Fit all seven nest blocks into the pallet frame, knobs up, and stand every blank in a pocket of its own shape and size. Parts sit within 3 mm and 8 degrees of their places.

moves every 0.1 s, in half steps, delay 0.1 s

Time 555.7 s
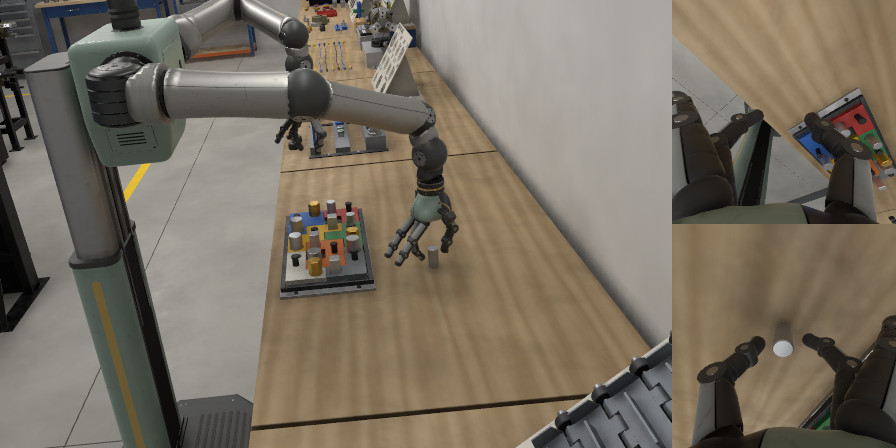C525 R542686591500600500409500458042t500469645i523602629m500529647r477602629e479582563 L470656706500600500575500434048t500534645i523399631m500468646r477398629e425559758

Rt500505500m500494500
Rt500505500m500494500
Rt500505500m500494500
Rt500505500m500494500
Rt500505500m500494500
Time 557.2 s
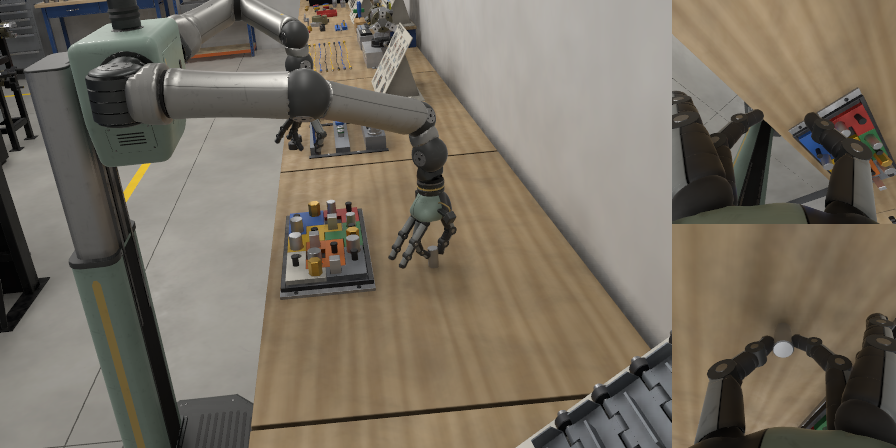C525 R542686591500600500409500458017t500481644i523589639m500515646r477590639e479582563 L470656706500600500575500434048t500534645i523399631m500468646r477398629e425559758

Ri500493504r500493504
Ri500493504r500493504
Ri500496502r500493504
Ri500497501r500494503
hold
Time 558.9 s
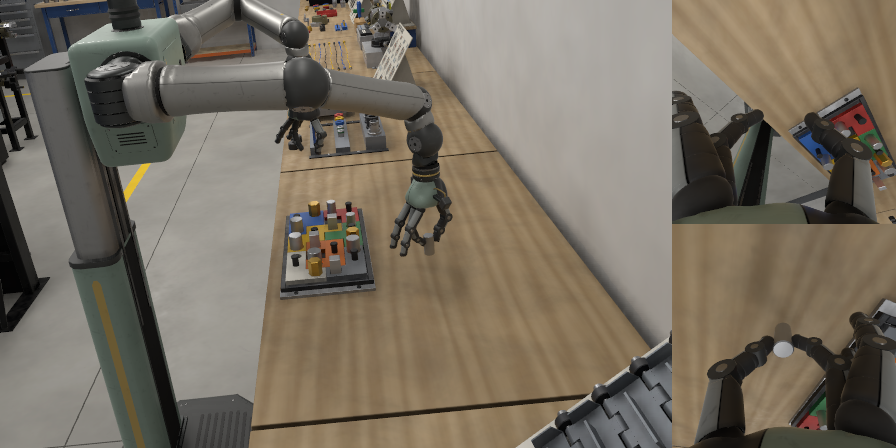C525 R537676592500600500409500459017t500481644i523579644m500515646r477578645e479574554 L470656706500600500575500434048t500534645i523399631m500468646r477398629e425559758

R436468508500502500500
R432470508500504500500e490472457
R432470506
R432472508500502502500
R435476510502504502500
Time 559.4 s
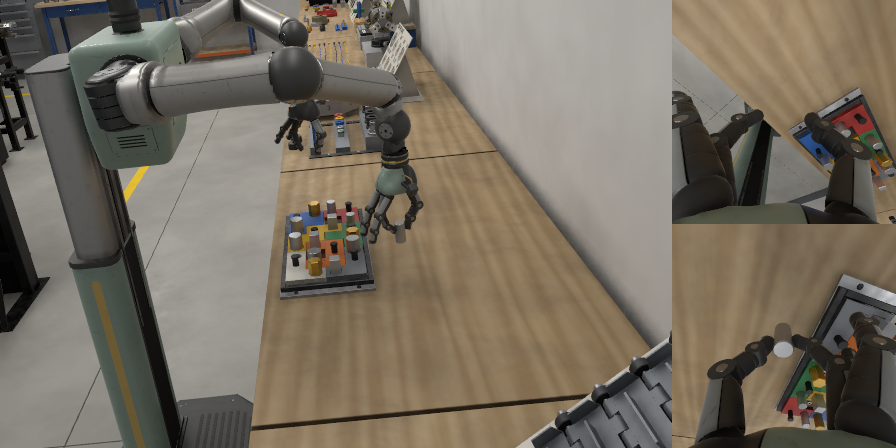C525 R520668594501600500408500461017t500481644i523579644m500515646r477578645e476567541 L470656706500600500575500434048t500534645i523399631m500468646r477398629e425560758

R434484508
R432490508500502500500
R433496510500504500500e497494490
R433498510e498482496
R431500510500502502500e495484494
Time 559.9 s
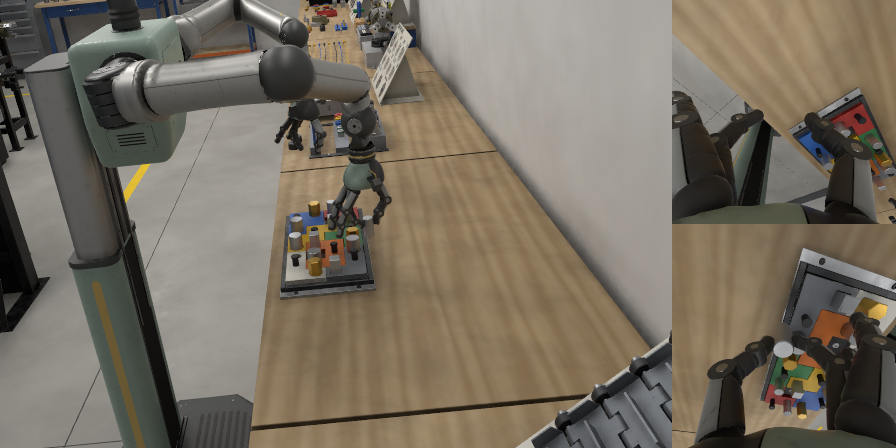C525 R503666597501600500407501464017t500481644i523579644m500515646r477578645e474564535 L470656706500600500575500434048t500534645i523399631m500468646r477398629e425559758

R431500510500502502500e495494494
R431496510500504502500e497500494
R431494512500504500500
R431498510
R433500510500502502500
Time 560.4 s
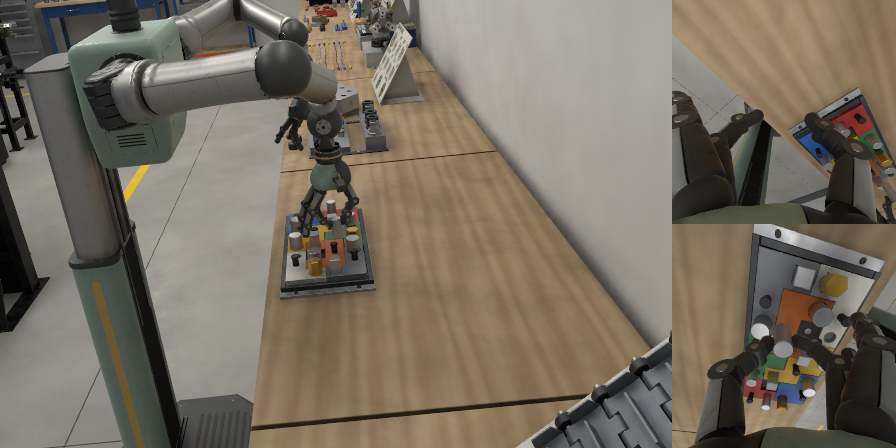C525 R484666601501600500406501466017t500481644i523579644m500515646r477578645e473564534 L470656706500600500575500434048t500534645i523399631m500468646r477398629e425560758

R434500508500504502500
R432500508
R432498508500502500500
R434500508500502500500
R446514507500502500500e508510517
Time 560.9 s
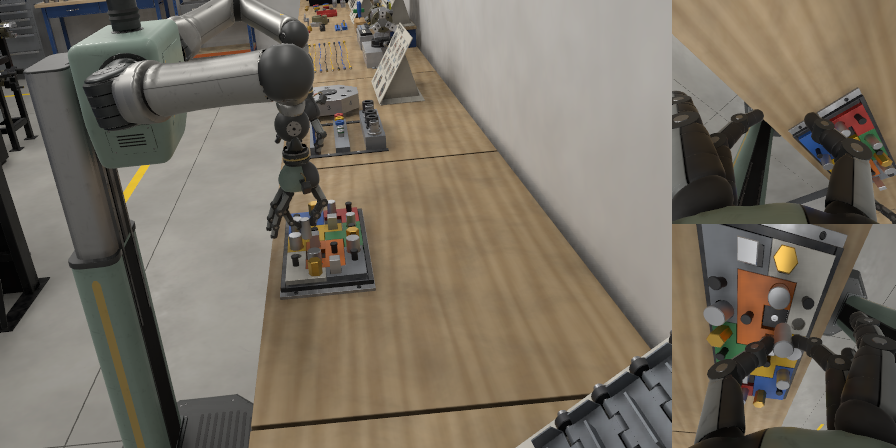C525 R466666603500600500405500469017t500481644i523579644m500515646r477578645e474566537 L470656706500600500575500434048t500534645i523399631m500468646r477398629e425560758

R460528504500502502500e508518517
R480534502500502500500
R494534499500502500500
R498528496
R498522496
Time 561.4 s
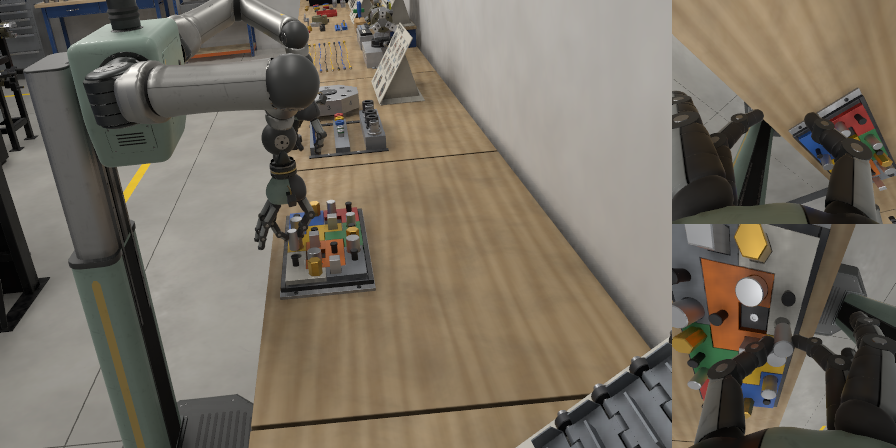C525 R461675604500600499404499470017t500481644i523579644m500515646r477578645e476572540 L470656706500600500575500434048t500534645i523399631m500468646r477398629e425560758

R498514498
R498508498
hold
hold
hold
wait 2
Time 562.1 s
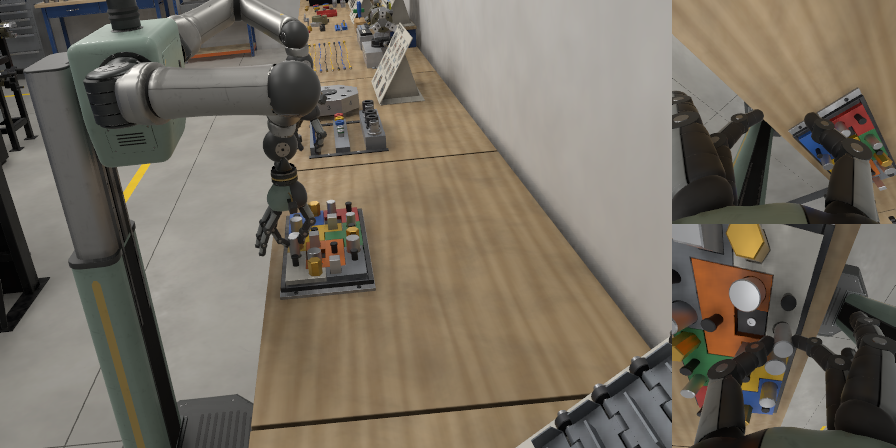C525 R461677604500600500404500470017t500481644i523579644m500515646r477578645e476573540 L470656706500600500575500434048t500534645i523399631m500468646r477398629e425560758

R498498500
hold
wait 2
R500498498502500500500
R502500498506500499500
R502502498506500499500
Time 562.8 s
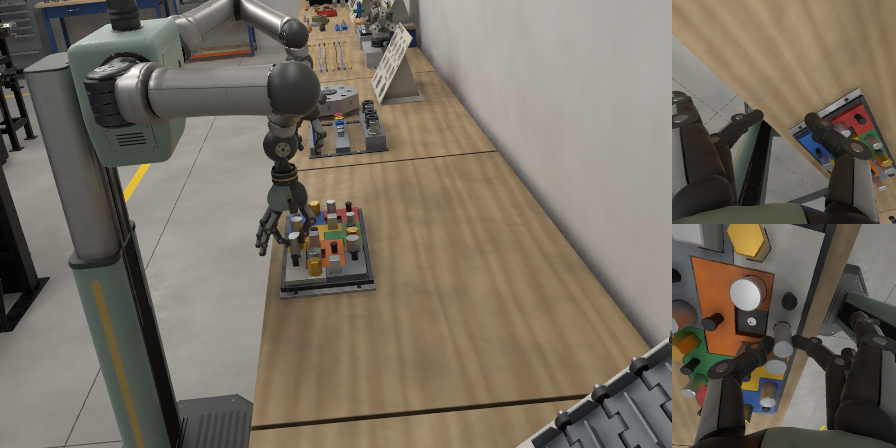C525 R462678604500600501404500470017t500481644i523579644m500515646r477578645e475574538 L470656706500600500575500434048t500534645i523399631m500468646r477398629e425560758

R500504498
R500506500
R500506500
R500506498
R500508498
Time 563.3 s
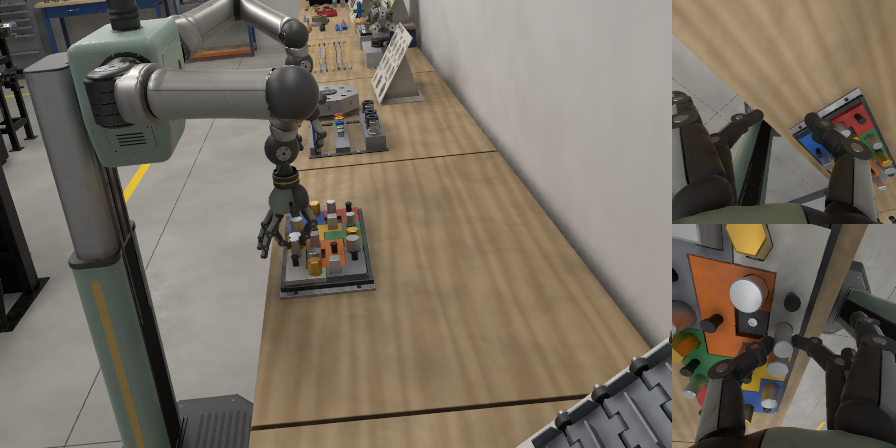C525 R462679604500600502405501470017t500481644i523579644m500516646r477578645e475575538 L470656706500600500575500434048t500534645i523399631m500468646r477398629e425560758

R498496498
hold
hold
R498498498
hold
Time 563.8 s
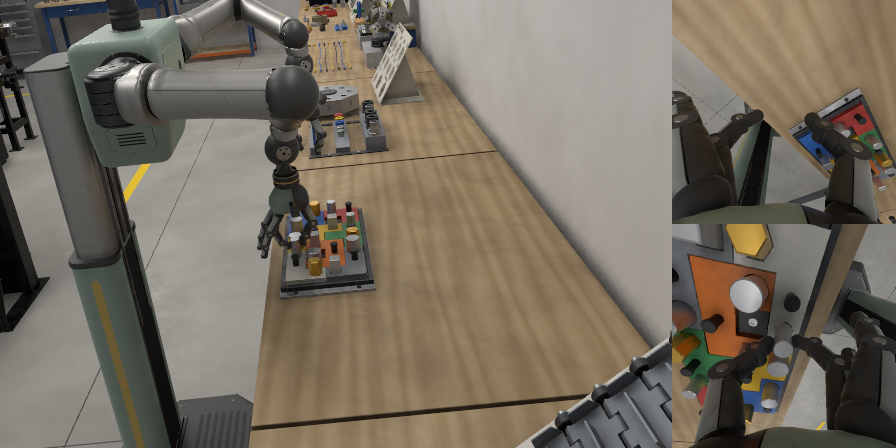C525 R462679604500600502404501470017t500481644i523579644m500515646r477578645e475575538 L470656706500600500575500434048t500534645i523399631m500468646r477398629e425560758

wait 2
R498498496
R496498496
hold
R496500498
R498504498
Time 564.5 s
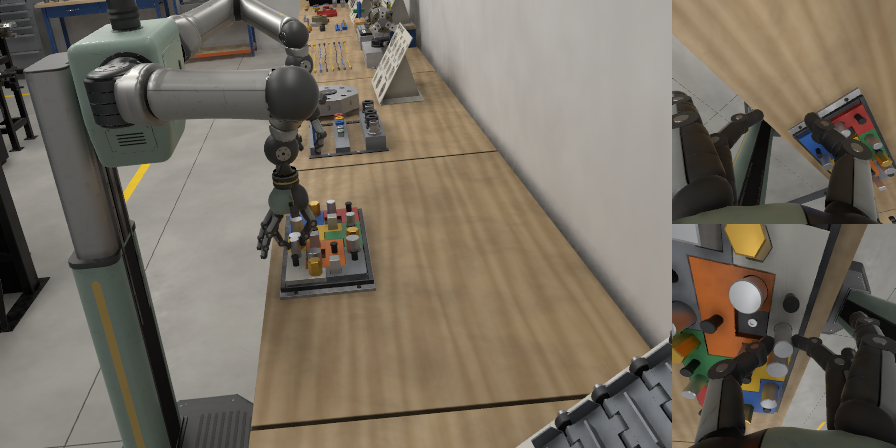C525 R462679604500600503404501470017t500481644i523579644m500515646r477578645e475575537 L470656706500600500575500434048t500534645i523399631m500468646r477398629e425560758

R498506498
R498506498
R498506498
R498506498
R498506498
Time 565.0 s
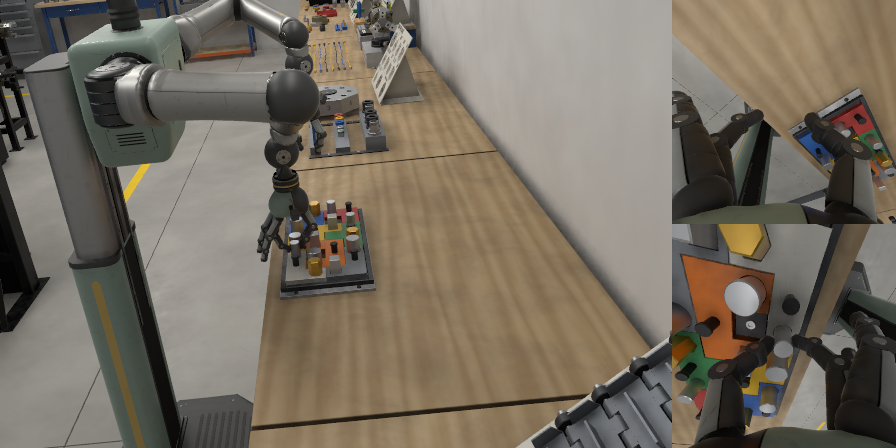C525 R462681604500600502405501470017t500481644i523579644m500515646r477578645e475577538 L470656706500600500575500434048t500534645i523399631m500468646r477398629e425560758

R498506498
R498504498
hold
R498498496
hold
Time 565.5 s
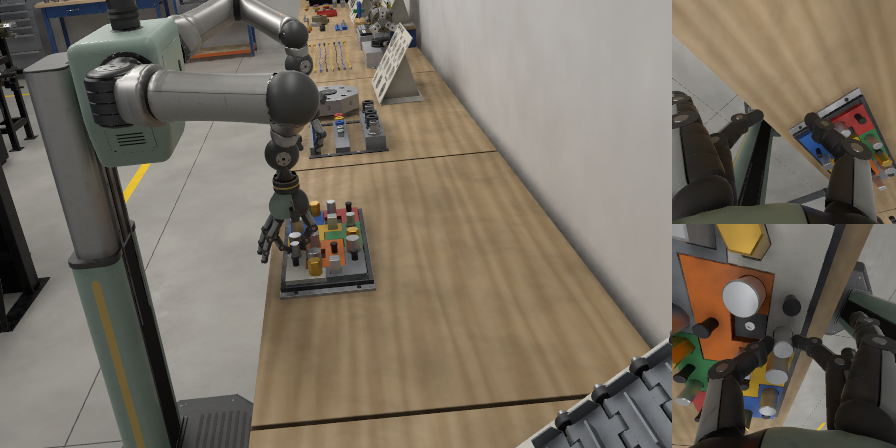C525 R462682604500600502404501470017t500481644i523579644m500515646r477578645e475577538 L470656706500600500575500434048t500534645i523399631m500468646r477398629e425560758

hold
hold
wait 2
R496500498t500510497m500484494
Rt500501500m500499500
Rt500499500m500501500
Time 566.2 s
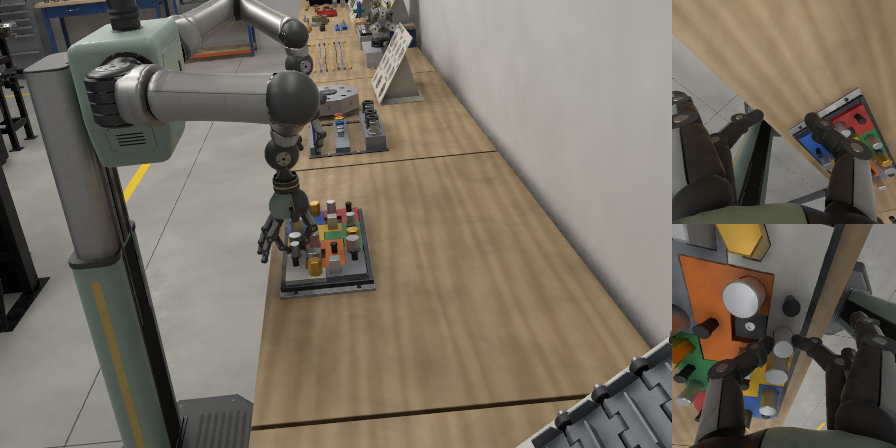C525 R462682604500600503404501470018t500480645i523579644m500516647r477578645e475577538 L470656706500600500575500434048t500534645i523399631m500468646r477398629e425560758

hold
Rt500500499m500500499
Rt500500499m500501500
Rt500496500i500502499m500505500r500502499
Rt500491500i500512494m500510500r500513493
Rt500487500i500517490m500510500r500516491
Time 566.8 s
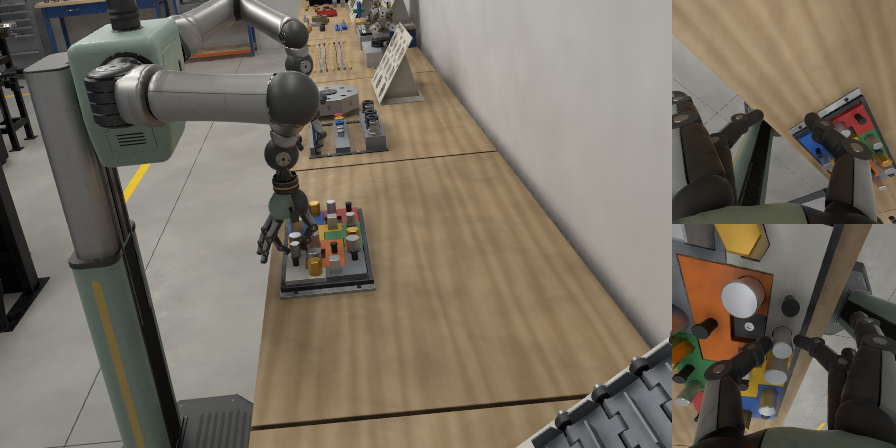C525 R462682604500600502404501470029t500475645i523583643m500522647r477582643e475577538 L470656706500600500575500434048t500534645i523399631m500468646r477398629e425560758

Rt500492500i500515490r500515490
Rt500498500i500512491r500512491
Ri500508494r500509493
Ri500505496m500501500
Ri500502498
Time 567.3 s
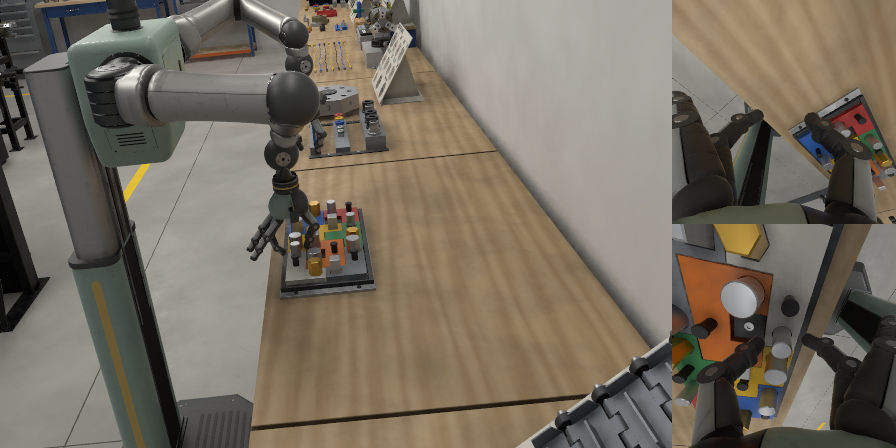C525 R462682604500600502404501470042t500468645i523602630m500528647r477602630e475577538 L470656706500600500575500434048t500534645i523399631m500468646r477398629e425560758

R500496498r500501499
R500490498i500503497
R498480498
R498468498i500504496
R497458494
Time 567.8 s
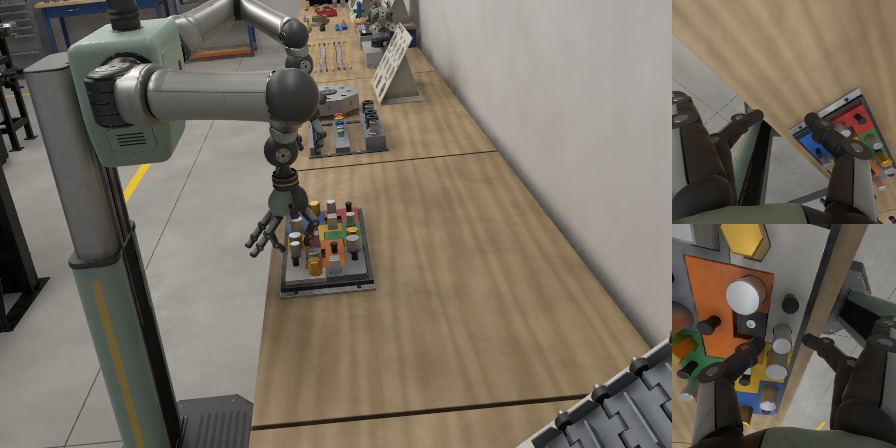C525 R462678604500600503404501470043t500469645i523600631m500529647r477603629e475575537 L470656706500600500575500434048t500534645i523399631m500468646r477398629e425560758

R499450486i500504497
R501452464
R498468436500502502500i500502498
R497480416500504502500
R500486406500504500500e446486408
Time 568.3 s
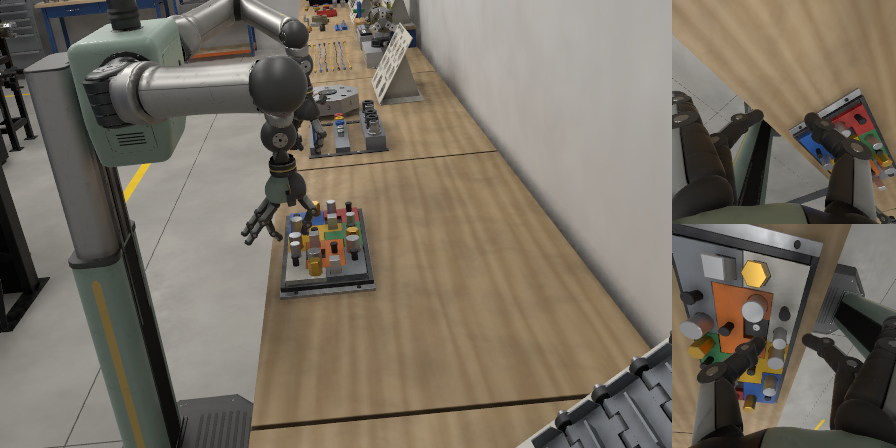C525 R462668592499600503404500472043t500469645i523603629m500529647r477603629e468568522 L470656706500600499575500434048t500534645i523399631m500468646r477398629e425560758

R499492404500504500500e438490409
R500496406498504500500
R500496406498504500500
R498496406498504500500
R496494406498506500500
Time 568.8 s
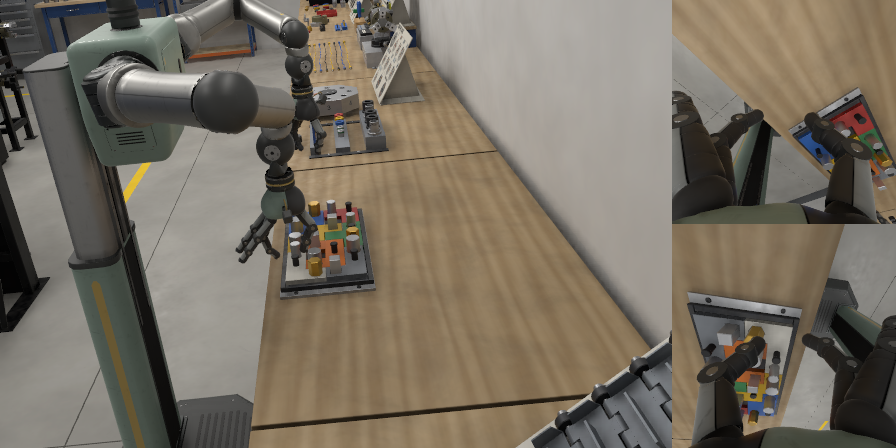C525 R463667566499600502403500475043t500469645i523603629m500529647r477603629e448567498 L470656706500600500575500434048t500534645i523399631m500468646r477398629e425559758

R494494406498506500500
R494496408498504500500
R498498408500504500500
R500496406498506500500
R500494410498506498500
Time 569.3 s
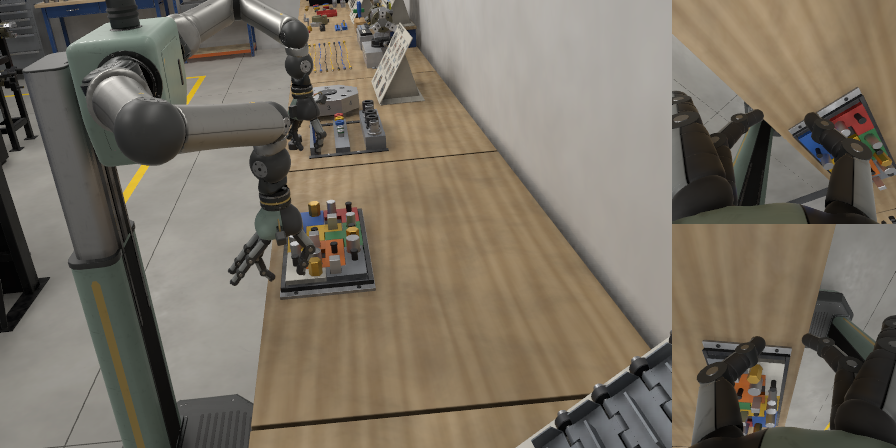C525 R462666540499600502402499480043t500469645i523603629m500529647r477603629e423572482 L470656706500600500575500434048t500534645i523399631m500468646r477398629e425559758

R500494412498504498500
R498496412498504500500
R497498418498506500500
R500498430
R499496442498504500500
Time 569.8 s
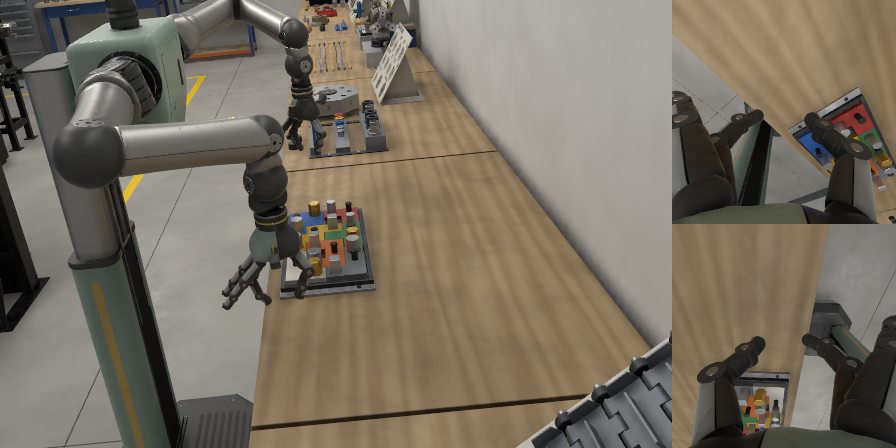C525 R462665517499600501401500484043t500469645i523603629m500529647r477603629e404576478 L470656705500600500575500434048t500534645i523399631m500468646r477398629e426559758

R500496454498506500500
R501498466e486510499
R500498478498502500500
R499498488
hold
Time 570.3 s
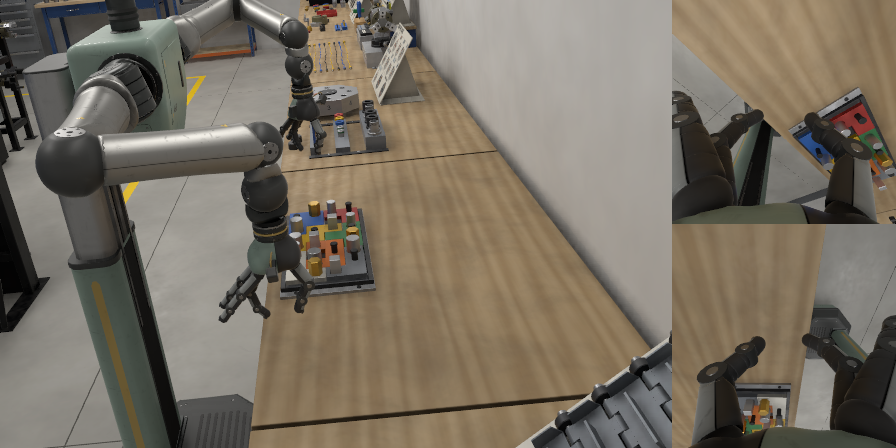C525 R463665509499600500401499487043t500469645i523603629m500529647r477603629e400577477 L470656705500600500575500434048t500534645i523399631m500468646r477398629e425560758

R496498500
hold
hold
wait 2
R498498504
hold
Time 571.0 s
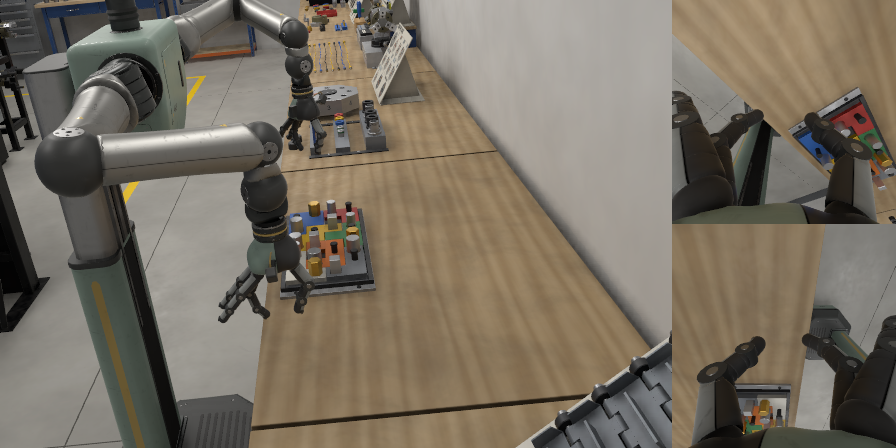C525 R463665509499600500401499487043t500469645i523603629m500529647r477603629e400577477 L470656705500600500575500434048t500534645i523399631m500468646r477398629e425560758

hold
hold
hold
hold
hold
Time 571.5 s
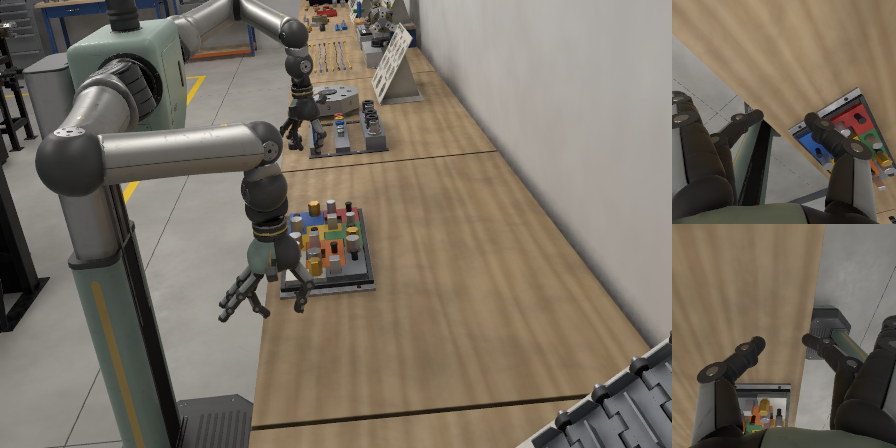C525 R463665509499600500401499487043t500469645i523603629m500529647r477603629e400577477 L470656705500600500575500434048t500534645i523399631m500468646r477398629e425560758

hold
hold
hold
hold
hold
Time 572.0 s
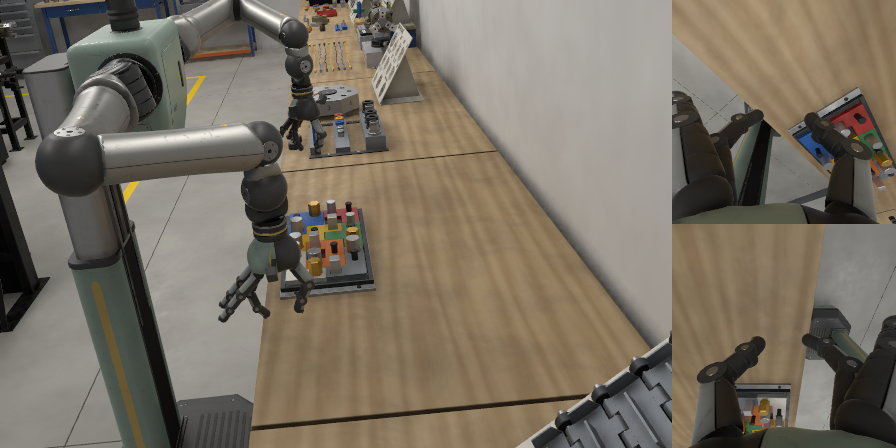C525 R463665509499600500401499487043t500469645i523603629m500529647r477603629e400577477 L470656705500600500575500434048t500534645i523399631m500468646r477398629e425560758

done
